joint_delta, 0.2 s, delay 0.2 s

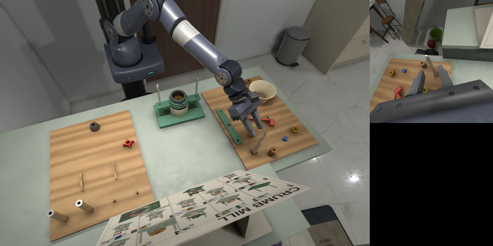R joints -25 60 47 -6 27 8, 767 322 981, 68 27 -69, 37 -93 0, 35. Torso joints 495. Base. Camera 1039 -62 1582, -53 22 -82, 38 93 0

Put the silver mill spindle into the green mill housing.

R503556432505510493500 B500500500
